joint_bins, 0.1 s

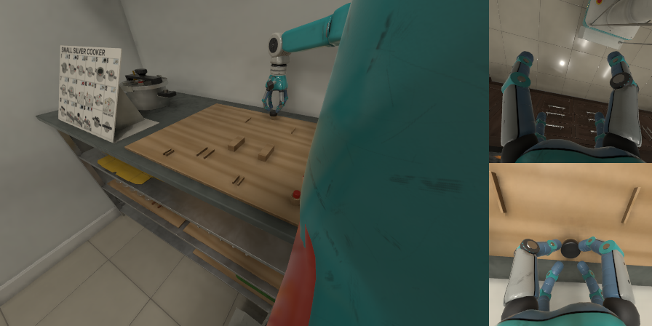R joints 19 74 -21 52 80 -79 13, 352 -726 58, 0 -1 -100, 77 -63 0, 38, tips 0 -27 122, 25 0 121, 0 25 122, -25 0 121. L joints 60 81 -71 138 -100 78 -48, 302 298 147, 0 0 -100, -50 -87 0, 126, tips 0 73 123, 73 0 123, 0 -73 123, -73 0 123. Torso joints 510. Base. Head -60 38. Camera 119 -75 297, 39 -68 -62, -87 -50 0

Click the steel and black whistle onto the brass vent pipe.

129 126 127 126 127 129 127 96 128 128 128 128 128 128 128 128 128 128 128 128 128 128 128 128 128 128 128 255 128 128 128 128 128 128 128 128 128 128 128 128 128 128 128 128 128 128
